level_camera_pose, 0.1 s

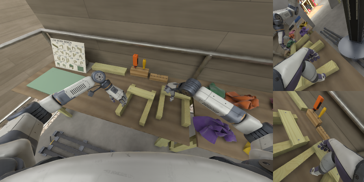R 234 541 392, -1 100 0, -16 0 99, 80, tips 15 -1 124, 21 94 126, 4 94 126, -13 95 122, -28 95 107. L -126 554 328, 0 100 0, -92 0 39, 58, tips 15 -11 124, 21 -83 126, 4 -83 125, -12 -83 121, -27 -86 109. Base. Head 0 52. Camera 686, 0 79 62, 100 0 0
R558635348499600500484500599080t500500500i500500500m500500500r500500500l500500500 L468638332500600500408500539058t500500500i500500500m500500500r500500500l500500500 B500500500 E500500

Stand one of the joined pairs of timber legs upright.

R568634355500600500506500600080 Ll500499500 E499500
